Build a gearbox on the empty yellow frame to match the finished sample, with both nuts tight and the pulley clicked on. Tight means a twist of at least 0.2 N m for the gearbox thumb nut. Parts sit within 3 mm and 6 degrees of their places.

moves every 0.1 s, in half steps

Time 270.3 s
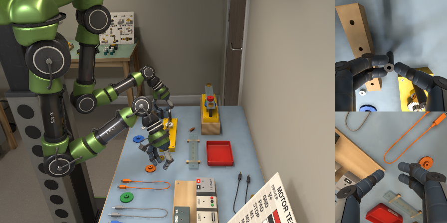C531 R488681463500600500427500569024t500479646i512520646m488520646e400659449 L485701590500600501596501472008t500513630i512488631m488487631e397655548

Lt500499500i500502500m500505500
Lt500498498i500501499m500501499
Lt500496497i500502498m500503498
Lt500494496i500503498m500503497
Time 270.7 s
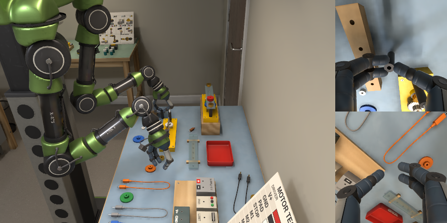C531 R488681463500600500427500569024t500479646i512520646m488520646e400659449 L485701590499600501596501472006t500512629i512489631m488489631e397655548

hold
Lm500504498
Lt500496498i500504498
L500496500
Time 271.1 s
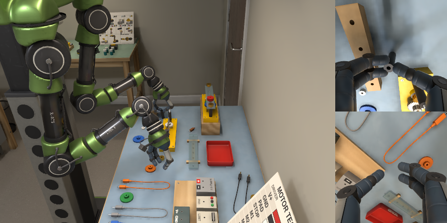C531 R488681463500600500427500569024t500479646i512520646m488520646e400659449 L485701590499600501596501472005t500511629i512489630m488489631e397655548

L500490500m500504497
L500480500
L502470501
L504460502
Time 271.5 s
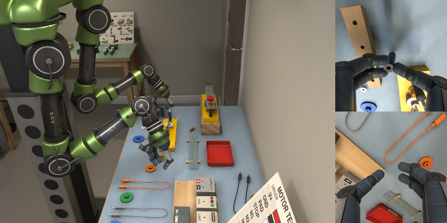C531 R488681463500600500427500569024t500479646i512520646m488520646e400659449 L486697590500600501596501472005t500511629i512489630m488488631e397656548

L504450500
L507446499
L508446497
L507458499
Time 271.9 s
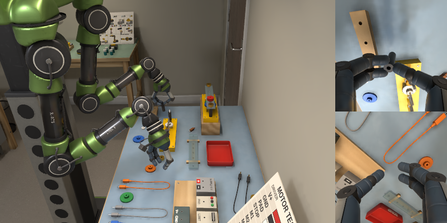C531 R488681463500600500427500569024t500479646i512520646m488520646e400659449 L487688590500600501596501472005t500511629i512489630m488488631e400656550

hold
hold
hold
hold
L504482500
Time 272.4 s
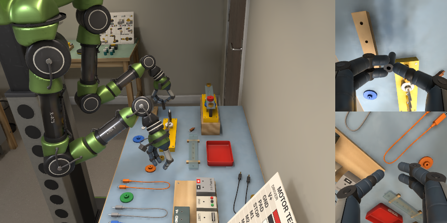C531 R488681463500600500427500569024t500479646i512520646m488520646e400659449 L487686590499600501596501472005t500511629i512489630m488488631e401657551

L512464499501500503500t500497499m500505498
L518442495
L521428487502502505500
L524428467500506504500
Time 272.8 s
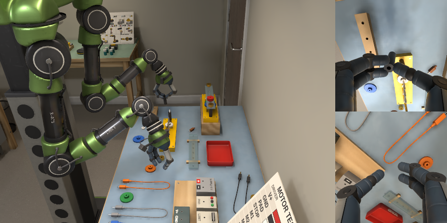C531 R488681463500600500427500569024t500479646i512520646m488520646e400659449 L491677588498600502596503471005t500511629i512489630m488489631e406658555

L523440444500512504500
L517462422501516503500
L511480411501520503500
L507492405501520503500
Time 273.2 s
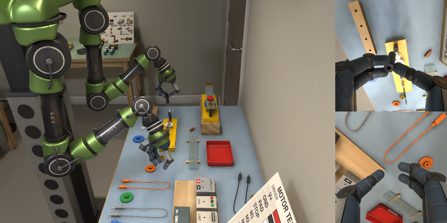C531 R488681463500600500427500569024t500479646i512520646m488520646e400659449 L494670575496600503592505462005t500511629i512489630m488489631e409659560

L507496405500520504500
L507500405500520504500
L509500406500522504500
L506500404501522503500
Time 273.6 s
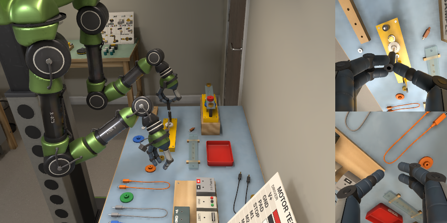C531 R488681463500600500427500569024t500479646i512520646m488520646e400659449 L496670559493600505586508450005t500511629i512489630m488489631e410659563

L501498404501522503500
L498498403501524503500
L495498404501524503500
L490500404501526503500
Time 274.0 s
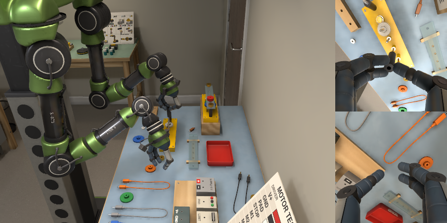C531 R488681463500600500427500569024t500479646i512520646m488520646e400659449 L495670542492599508578511439005t500511629i512489630m488489631e415660565

L488502405501526503500
L485502406501528503500
L483506409501526503500
L487518426499522502500
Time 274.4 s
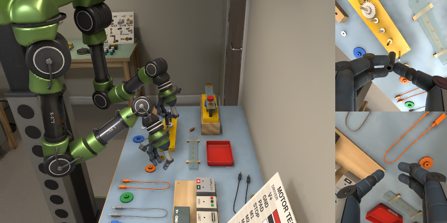C531 R488681463500600500427500569024t500479646i512520646m488520646e400659449 L493671526493599511567513427005t500511629i512489630m488489631e420660565

L489530447497516501500
L493534471
L494532489498504499500
hold
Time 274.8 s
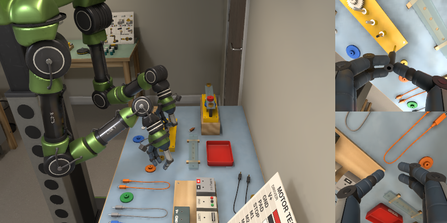C531 R488681463500600500427500569024t500479646i512520646m488520646e400659449 L492677521493599511563513424005t500511629i512489630m488489631e419660565

hold
hold
L498500499
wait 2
L498498499499500502500
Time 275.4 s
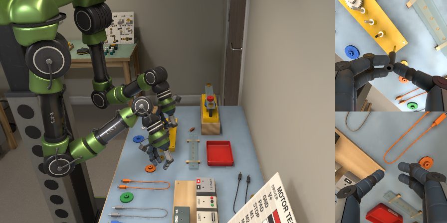C531 R488681463500600500427500569024t500479646i512520646m488520646e400659449 L492678520493599510563512424005t500511629i512489630m488489631e418660566

hold
L500498500497500503500
hold
L500500500
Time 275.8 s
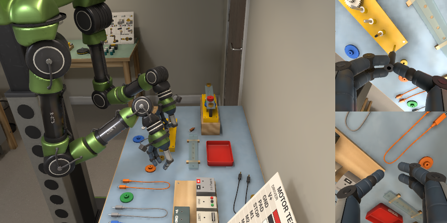C531 R488681463500600500427500569024t500479646i512520646m488520646e400659449 L492677520491599509563512423005t500511629i512489630m488489631e419660565

L499500497499500502500
hold
hold
hold
hold
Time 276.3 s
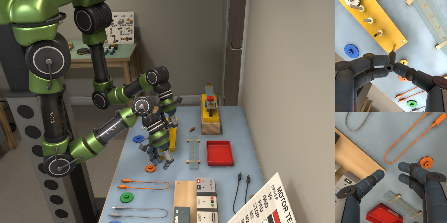C531 R488681463500600500427500569024t500479646i512520646m488520646e400659449 L493678520491599509563513423005t500511629i512489630m488489631e419660565

Lt500497500m500505497
L497498501
hold
hold
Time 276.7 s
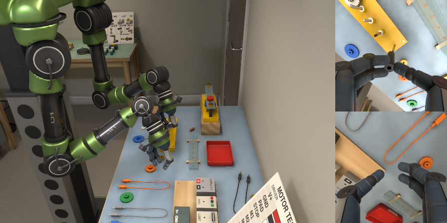C531 R488681463500600500427500569024t500479646i512520646m488520646e400659449 L492677520491599509563513423005t500512630i512489630m488489631e419660565

L497502501
L497504501
L497504501
L497504501
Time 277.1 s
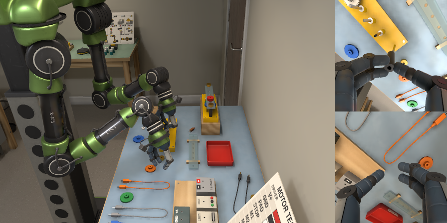C531 R488681463500600500427500569024t500479646i512520646m488520646e400659449 L492678520491599509563513423005t500512630i512489630m488489631e419660565

hold
L498504499
hold
hold
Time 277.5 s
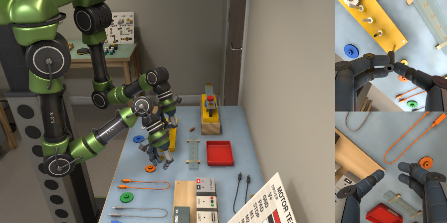C531 R488681463500600500427500569024t500479646i512520646m488520646e400659449 L492678520491599509563513423005t500512630i512490630m488489630e419660565

hold
L497498501t500496498
L497496501
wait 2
L498496499
hold
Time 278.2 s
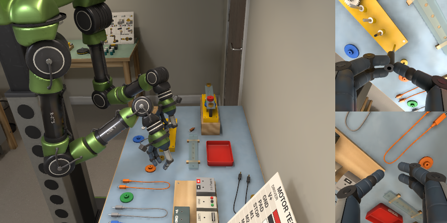C531 R488681463500600500427500569024t500479646i512520646m488520646e400659449 L492678520491599509563513423005t500511630i512490630m488489631e419660565

hold
hold
L499498502496500498500
L499498502494500495500
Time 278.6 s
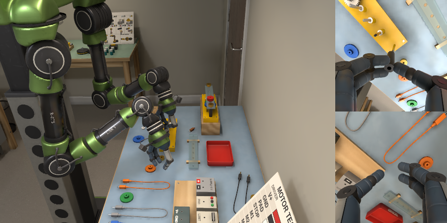C531 R488681463500600500427500569024t500479646i512520646m488520646e400659449 L492678520491599508563512423005t500511630i512490630m488489631e419660565

L499500502492500494500
L497498501494500495500
L497498501495500496500
L497498501495500498500
